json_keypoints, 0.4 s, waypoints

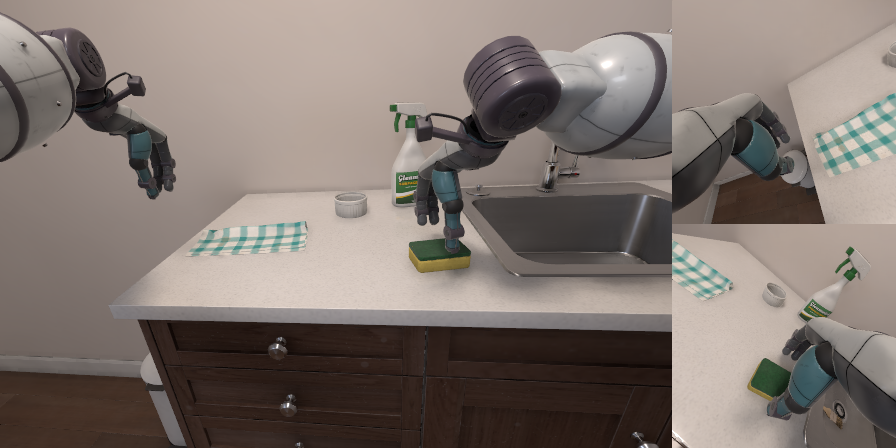R 599 -342 982, 1 0 -100, 84 -54 1, 90, tips 21 3 153, 30 112 155, 6 113 154. L 1037 9 1060, 1 0 -100, -81 59 -1, 27, tips 21 -34 153, 30 -82 155, 6 -81 154. Camera 306 100 1210, 74 -55 -38, -62 -78 -7
{"right": {"points": [598.5, -341.3, 1101.8, 553.2, -312.1, 981.4, 645.5, -371.1, 982.2], "thumb": [20.8, 2.6, 153.4], "index": [30.1, 112.5, 154.5], "middle": [5.9, 112.6, 154.2]}, "left": {"points": [1035.7, 9.4, 1180.3, 1017.7, 22.9, 1060.1, 1055.4, -4.6, 1060.4], "thumb": [21.1, -34.3, 153.2], "index": [30.1, -81.5, 154.9], "middle": [5.7, -81.2, 154.3]}}

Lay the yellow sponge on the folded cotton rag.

{"right": {"points": [598.4, -342.5, 1056.5, 559.3, -317.0, 936.1, 639.7, -368.4, 936.9], "thumb": [21.0, 10.7, 153.4], "index": [30.1, 103.3, 154.5], "middle": [5.9, 103.5, 154.3]}, "left": {"points": [1035.9, 9.0, 1180.0, 1018.0, 22.4, 1059.8, 1055.5, -5.0, 1060.1], "thumb": [21.1, -34.4, 153.2], "middle": [5.6, -81.1, 154.3]}}
